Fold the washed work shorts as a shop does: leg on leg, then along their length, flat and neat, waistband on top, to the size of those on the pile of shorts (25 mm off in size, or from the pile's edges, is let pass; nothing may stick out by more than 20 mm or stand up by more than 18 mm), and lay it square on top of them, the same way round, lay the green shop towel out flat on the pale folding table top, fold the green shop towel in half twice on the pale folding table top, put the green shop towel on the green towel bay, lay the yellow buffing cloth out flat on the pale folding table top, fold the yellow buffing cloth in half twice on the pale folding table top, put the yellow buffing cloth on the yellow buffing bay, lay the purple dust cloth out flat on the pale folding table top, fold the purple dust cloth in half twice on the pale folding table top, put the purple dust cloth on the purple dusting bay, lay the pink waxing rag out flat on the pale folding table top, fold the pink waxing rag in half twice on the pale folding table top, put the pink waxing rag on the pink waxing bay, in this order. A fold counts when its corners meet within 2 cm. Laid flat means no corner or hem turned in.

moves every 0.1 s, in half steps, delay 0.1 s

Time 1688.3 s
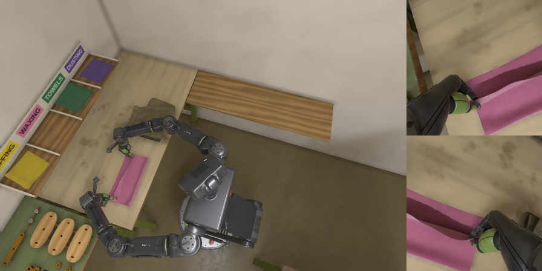C565 R386844372548578460428561532000t509541624i518550625m507545562r490543556l478542551e456780396 L368844307563577505577438484000t514461626i517446626m507455563r490457556l478458551e408779244

hold
hold
hold
hold
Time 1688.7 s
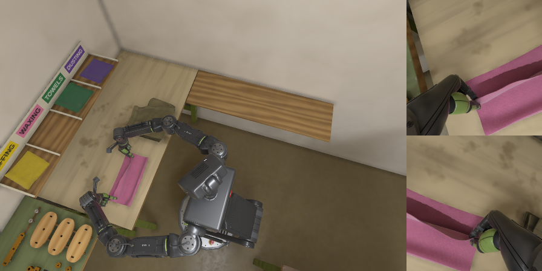C565 R386844372548578460428561532000t509541624i518550625m507545562r490543556l478542551e456780396 L368844307563577505577438484000t514461626i517446626m507455563r490457556l478458551e408779244

hold
hold
hold
hold
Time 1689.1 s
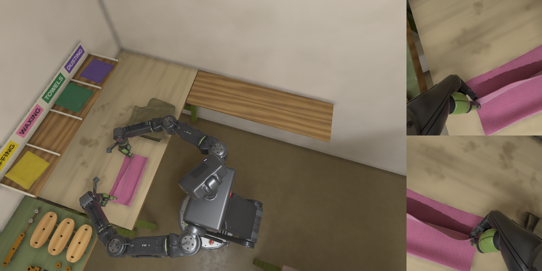C565 R386844372548578460428561532000t509541624i518550625m507545562r490543556l478542551e456780396 L368844307563577505577438484000t514461626i517446626m507455563r490457556l478458551e408779244

hold
hold
hold
hold
hold
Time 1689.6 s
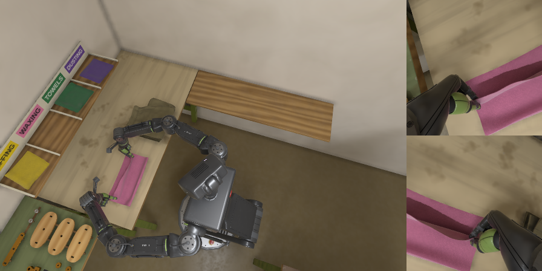C565 R386844372548578460428561532000t509541624i518550625m507545562r490543556l478542551e456780396 L368844307563577505577438484000t514461626i517446626m507455563r490457556l478458551e408779244

hold
hold
hold
hold
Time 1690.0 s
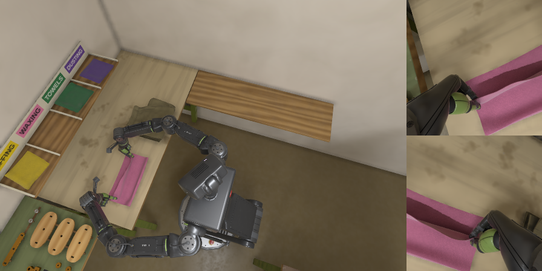C565 R386844372548578460428561532000t509541624i518550625m507545562r490543556l478542551e456780396 L368844307563577505577438484000t514461626i517446626m507455563r490457556l478458551e408779244

hold
hold
hold
hold
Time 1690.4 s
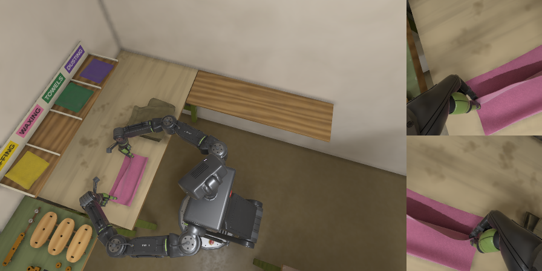C565 R386844372548578460428561532000t509541624i518550625m507545562r490543556l478542551e456780396 L368844307563577505577438484000t514461626i517446626m507455563r490457556l478458551e408779244

hold
hold
hold
hold
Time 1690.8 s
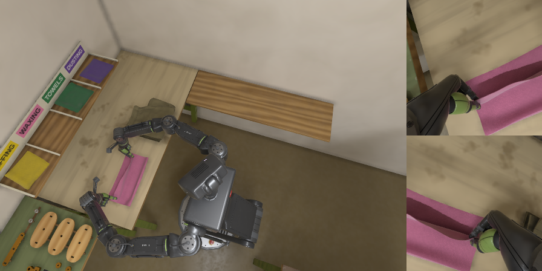C565 R386844372548578460428561532000t509541624i518550625m507545562r490543556l478542551e456780396 L368844307563577505577438484000t514461626i517446626m507455563r490457556l478458551e408779244

hold
hold
hold
hold
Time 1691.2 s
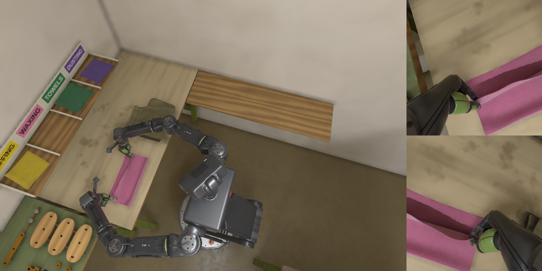C565 R386844372548578460428561532000t509541624i518550625m507545562r490543556l478542551e456780396 L368844307563577505577438484000t514461626i517446626m507455563r490457556l478458551e408779244

hold
hold
hold
R500498500 L498500500500500502500
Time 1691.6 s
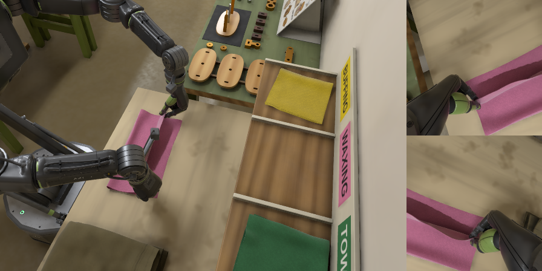C555 R457714354450578538573561471000t509541624i518550625m507545562r490543556l478542551e387650327 L471714419437577493422438513000t514461626i517446626m507455563r490457556l478458551e429649481

R506502498500500498500 L506502500500500496500
R510506498498500496500 L510506498500500496500
R514508498498500494500 L512508498500500494500
R516508496498500492500 L512508498500500492500
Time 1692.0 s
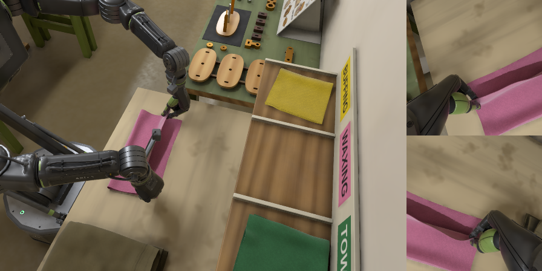C555 R459715354451579537575560471000t509541624i518550625m507545562r490543556l478542551e388651329 L473715419439579493421440513000t514461626i517446626m507455563r490457556l478458551e429649480

R516508496498502492500 L514508498500500492500
R516506496498502492500 L514508498498500492500
R516506494496500492500 L514508496498500490500
R516508496496500490500 L514508496498500488500
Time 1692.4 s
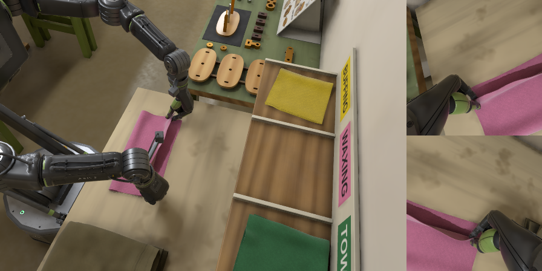C555 R464717352457583536578554469000t509541624i518550625m507545562r490543556l478542551e390652331 L477718418444583492417446514000t514461626i517446626m507455563r490457556l478458551e429651478

R514508498496500488500 L514508496498500486500
R510504498496500488500 L510504498498500488500
R506502498496500492500 L504500498500500492500
R502500500498500496500 L502498500500500496500
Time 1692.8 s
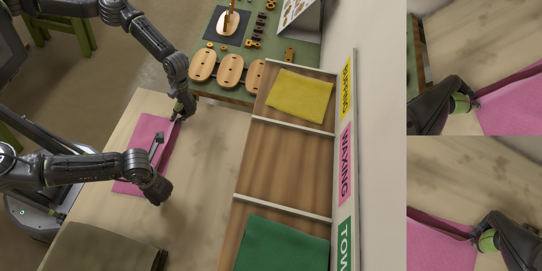C555 R467719352462586534581548468000t509541624i518550625m507545562r490543556l478542551e389653331 L480719417451587491413452515000t514461626i517446626m507455563r490457556l478458551e429651479

R498500500 L500498500
hold
hold
hold
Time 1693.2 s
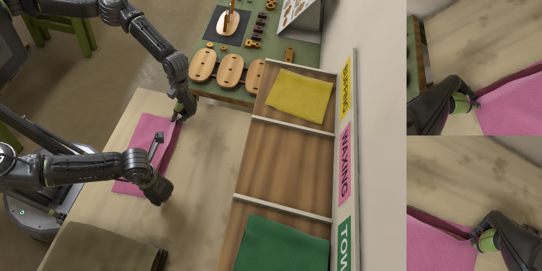C555 R467719352463587533582547467000t509541624i518549625m507545562r490543556l478542551e389653331 L481719417452587491413453515000t514461626i517446626m507455563r490457556l478458551e429651479

hold
hold
L496496500
hold
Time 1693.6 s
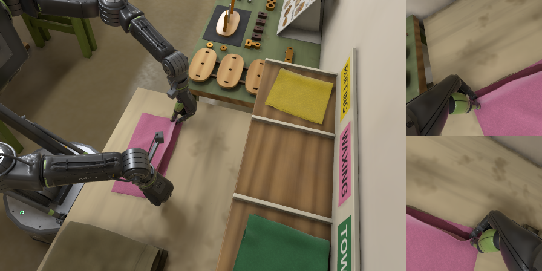C555 R467719352463587533582547467000t509541624i518549625m507545562r490543556l478542551e389653331 L480719417452587491413453515000t514461626i517446626m507455563r490457556l478458551e429651479

hold
L496498502
hold
hold
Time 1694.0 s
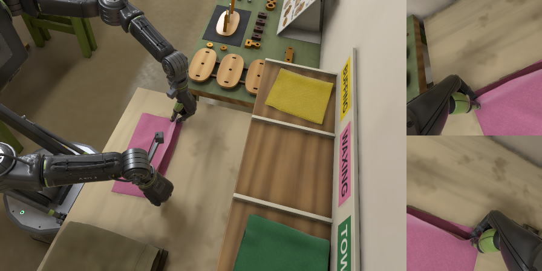C555 R467719352463587533582547467000t509541624i518549625m507545562r490543556l478542551e389653331 L480719417452587491413453515000t514461626i517446626m507455563r490457556l478458551e429651479

L498498500
hold
hold
hold
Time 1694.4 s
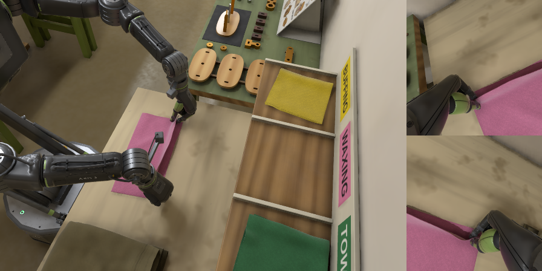C555 R467719352463587533582547467000t509541624i518549625m507545562r490543556l478542551e389653331 L480719417452587491413453515000t514461626i517446626m507455563r490457556l478458551e429651479

hold
hold
hold
hold
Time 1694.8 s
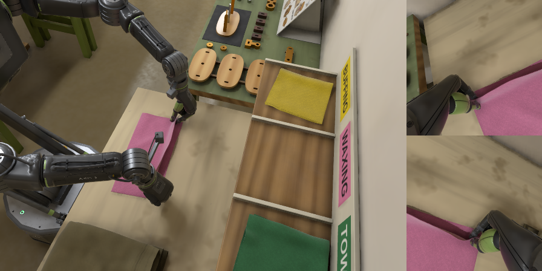C555 R467719352463587533582547467000t509541624i518549625m507545562r490543556l478542551e389653331 L480719417452587491413453515000t514461626i517446626m507455563r490457556l478458551e429651479

hold
hold
hold
hold
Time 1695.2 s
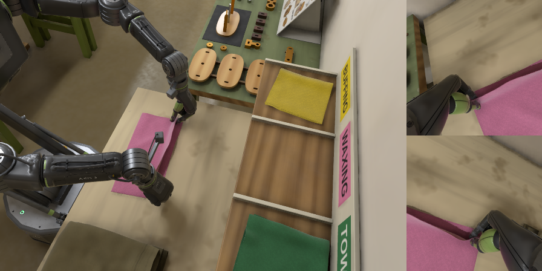C555 R467719352463587533582547467000t509541624i518549625m507545562r490543556l478542551e389653331 L480719417452587491413453515000t514461626i517446626m507455563r490457556l478458551e429651479

hold
hold
hold
hold
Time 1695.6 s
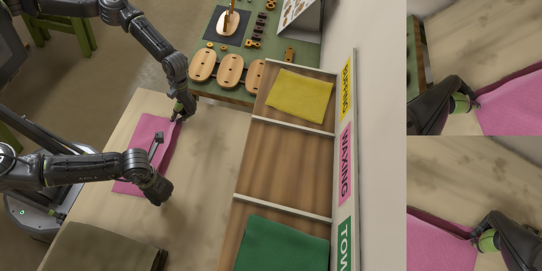C555 R467719352463587533582547467000t509541624i518549625m507545562r490543556l478542551e389653331 L480719417452587491413453515000t514461626i517446626m507455563r490457556l478458551e429651479

hold
hold
hold
hold
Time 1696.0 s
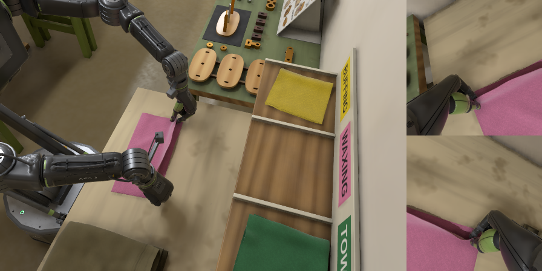C555 R467719352463587533582547467000t509541624i518549625m507545562r490543556l478542551e389653331 L480719417452587491413453515000t514461626i517446626m507455563r490457556l478458551e429651479

hold
hold
hold
hold
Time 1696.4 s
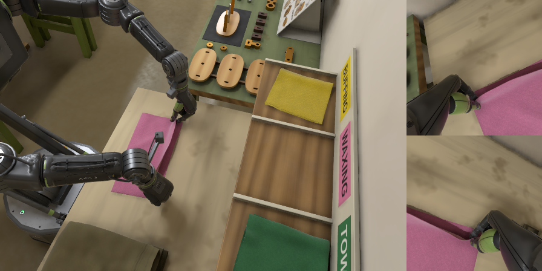C555 R467719352463587533582547467000t509541624i518549625m507545562r490543556l478542551e389653331 L480719417452587491413453515000t514461626i517446626m507455563r490457556l478458551e429651479

hold
hold
hold
hold
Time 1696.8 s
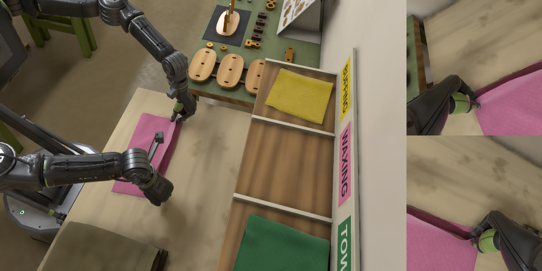C555 R467719352463587533582547467000t509541624i518549625m507545562r490543556l478542551e389653331 L480719417452587491413453515000t514461626i517446626m507455563r490457556l478458551e429651479

hold
hold
hold
hold
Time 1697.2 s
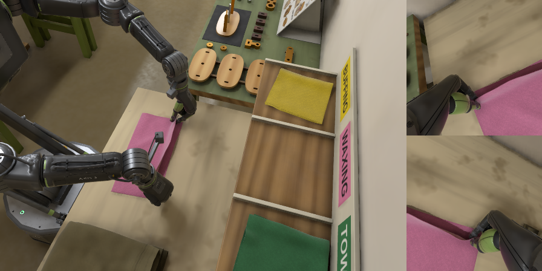C555 R467719352463587533582547467000t509541624i518549625m507545562r490543556l478542551e389653331 L480719417452587491413453515000t514461626i517446626m507455563r490457556l478458551e429651479

hold
hold
hold
hold
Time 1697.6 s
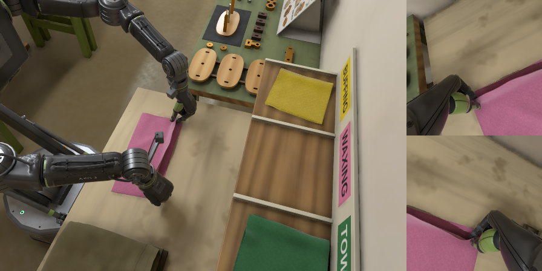C555 R467719352463587533582547467000t509541624i518549625m507545562r490543556l478542551e389653331 L480719417452587491413453515000t514461626i517446626m507455563r490457556l478458551e429651479

hold
hold
hold
hold
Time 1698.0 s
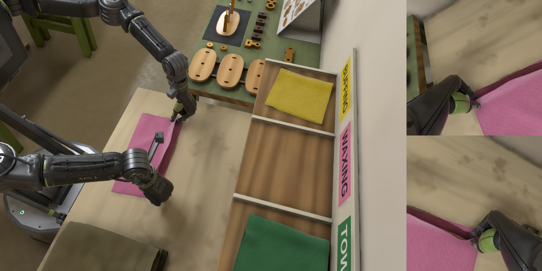C555 R467719352463587533582547467000t509541624i518549625m507545562r490543556l478542551e389653331 L480719417452587491413453515000t514461626i517446626m507455563r490457556l478458551e429651479

hold
hold
hold
hold
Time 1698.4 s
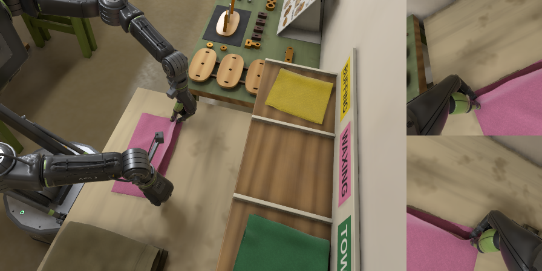C555 R467719352463587533582547467000t509541624i518549625m507545562r490543556l478542551e389653331 L480719417452587491413453515000t514461626i517446626m507455563r490457556l478458551e429651479

hold
hold
hold
hold
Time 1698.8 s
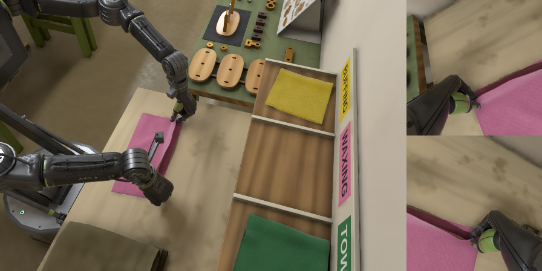C555 R467719352463587533582547467000t509541624i518549625m507545562r490543556l478542551e389653331 L480719417452587491413453515000t514461626i517446626m507455563r490457556l478458551e429651479

hold
hold
hold
hold
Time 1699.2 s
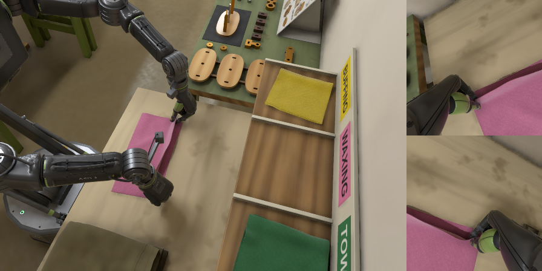C555 R467719352463587533582547467000t509541624i518549625m507545562r490543556l478542551e389653331 L480719417452587491413453515000t514461626i517446626m507455563r490457556l478458551e429651479

hold
hold
hold
hold
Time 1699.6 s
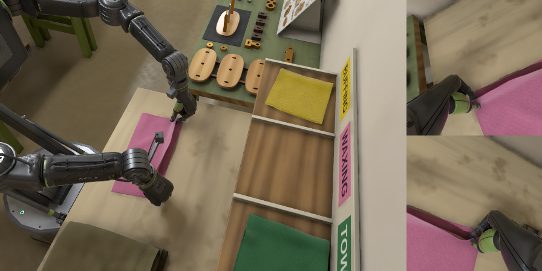C555 R467719352463587533582547467000t509541624i518549625m507545562r490543556l478542551e389653331 L480719417452587491413453515000t514461626i517446626m507455563r490457556l478458551e429651479

Rt507509497i500493497m500500501r500500501l500500501 Lt502486496i501512496m500500501r500500501
R498496500t507499500i499504500m500499505r500498503l500500503 L498494500t501497498i499502499m500501505r500500503l501502502
Rt507489500i498516501m500499510r500498506l501498507 Lt501509498i498490499m500499507r500502508l500501505
Rt507486500i498517500l500498504 Lt501512498i498485500m500501509r500503508l501502507
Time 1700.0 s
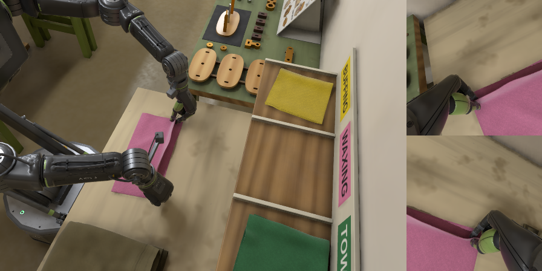C555 R467719351463587533582547467000t510539624i517552625m507544566r490541558l478541553e389653331 L480719417452587491413453515000t514462626i516446626m507456566r490457558l479460552e429651479

Rt503488500i498514500m500500506l500499502 Lt501513498i499486499m500501507r500502506l500501505
Rt500494500i499505500r500500502l500500502 Lt500507500i499494500l500501504
Rr500500502 Lt500502500i500499500r500500501
Rr500500502 Lr500500501l500500501
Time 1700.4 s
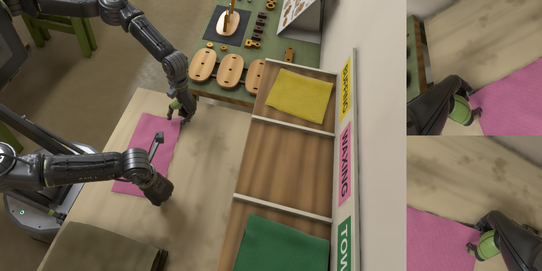C555 R467719352463587533582547467014t515526624i515567626m507544574r490540563l478540558e389653331 L480719417452587491413453515014t515474624i515432626m507457574r490460566l479461560e429651479

Rr500500502l500500501
R496494500r500500502 L496496502
Rr500500502 L496494502
R498492500l501499501 L498492502
R500492498500500498500 L502492502500500498500
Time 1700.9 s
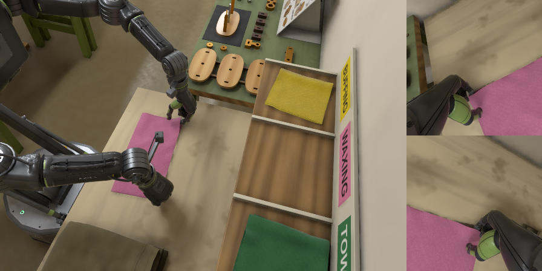C555 R467719351463587533582547467014t515526624i515567626m507544574r490540566l478540559e389652331 L480719417452587491413453515014t515474624i515433626m507457574r490460566l479461560e429651480

R504492494498500494500 L506494506498500494500
R506494488496500490500 L510494508498500490500
R508492486496500488500e496490490 L514494510498500486500
R508490484494500486500 L516492510498500486500
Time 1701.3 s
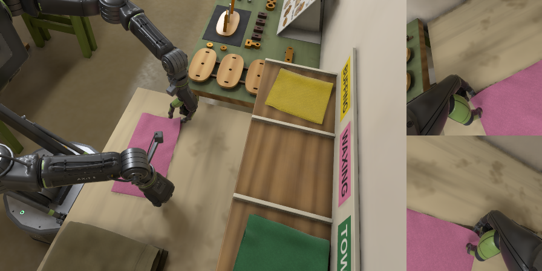C555 R468718350467589532584543467014t515526624i515567626m507544574r490540566l479539560e388652329 L482718418455589490411457515014t515474624i515433626m507457574r490460566l479461560e429650482

R508488482494500486500 L516492512498500486500
R508488484496500488500 L516488510498500488500
R510486482496500488500 L518486510498500488500e498490508
R510482484496500488500 L516480510498500488500
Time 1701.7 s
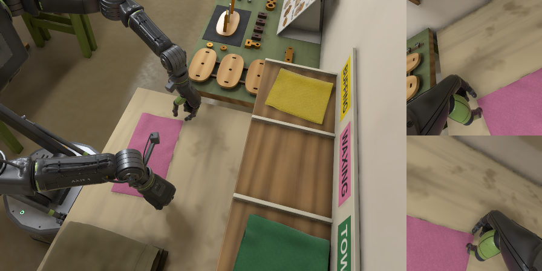C555 R471716346475593528587534465014t515526624i515567626m507544574r490540566l479539560e386650326 L486716420464593489407466516014t515474624i515433626m507457574r490460566l479461560e428650485

R504474486496500488500 L512472510498500488500
R498466490496500490500 L504464508498500488500
R494456494496500492500 L496458508498500490500
R492458498498500492500 L494460504498500492500
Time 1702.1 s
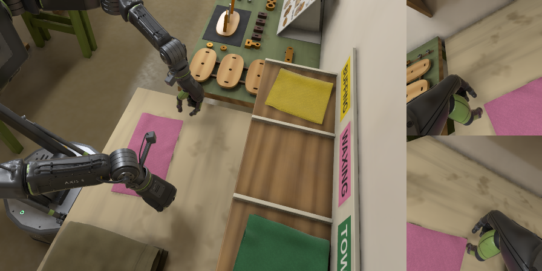C555 R473711343483595525590525464014t515526624i515567626m507544574r490540566l479539560e384647322 L490711422472595487405475516014t515474624i515433626m507457574r490460566l479461560e428646489

R492466500498500494500 L496466502498500494500
R494480500 L496478502500500496500
R496490500500500498500
L498496500
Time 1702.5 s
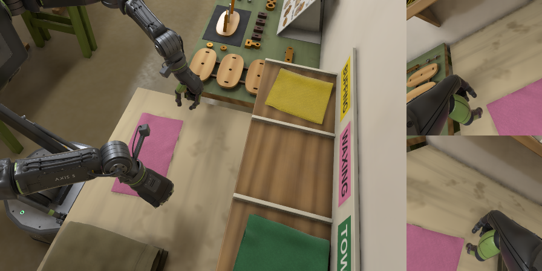C555 R472704342487596523591521464014t515526624i515567626m507544574r490540566l479539560e381644318 L489704423477596486403480517014t515474624i515433626m507457574r490460566l479461560e428643493

hold
hold
hold
R490498506500494500500 L492498494500496500500
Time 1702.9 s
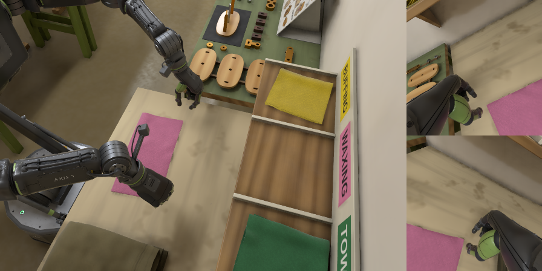C555 R472704342488596524591521464014t515526624i515567626m507544574r490540566l479539560e381644318 L489704422477596486404479516014t515474624i515433626m507457574r490460566l479461560e428643493

R480498513500488500500 L488498488500494498500
R470498519500480500500 L484496484500490498500
R467496523500476500500 L480496483500488498500
R463498525500472500500 L475498479500486498500
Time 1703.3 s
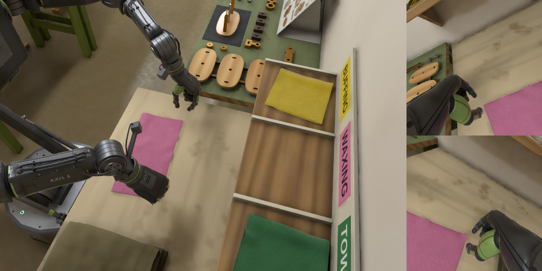C555 R468704345485596522594521474014t515526624i515567626m507544574r490540566l479539560e379644316 L487704420479597485403480511014t515474624i515433626m507457574r490460566l479461560e428643492

R461500527500468502500 L473502479500484498500e504492486
R459502525500468502500 L475502479500484498500
R459502525500468500500 L477502481500484498500
R461504521500468500500 L480504483502484500500
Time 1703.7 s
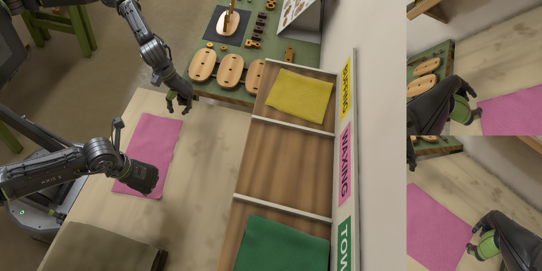C555 R459705350480596517598521496014t515526624i515567626m507544574r490540566l479539560e375644312 L482705415482597483402482500014t515474624i515433626m507457574r490460566l479461560e428641490

R465502521500468502500 L480502485500484498500
R469502521500468502500 L480502485500484498500
R469502521502468500500e496502496 L482504486500484498500
R470506519502468500500 L484504488500484498500
